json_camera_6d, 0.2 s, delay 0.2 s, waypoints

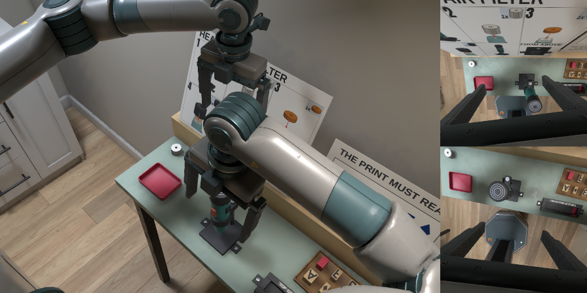R -6 129 721, -10 62 77, 75 56 -35, 128. L 26 -75 844, 0 65 76, 83 43 -36, 128. Camera 923, 0 -65 -76
{"right": {"position": [-0.006, 0.129, 0.721], "rotation": [0.653, -0.545, 0.526, 0.750, 0.560, -0.352], "gripper": 0.128}, "left": {"position": [0.026, -0.075, 0.844], "rotation": [0.564, -0.628, 0.536, 0.826, 0.431, -0.364], "gripper": 0.128}}

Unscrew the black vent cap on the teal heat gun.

{"right": {"position": [-0.037, 0.123, 0.732], "rotation": [0.662, -0.552, 0.506, 0.748, 0.533, -0.396], "gripper": 0.128}, "left": {"position": [0.026, -0.074, 0.845], "rotation": [0.572, -0.624, 0.532, 0.820, 0.437, -0.370], "gripper": 0.128}}
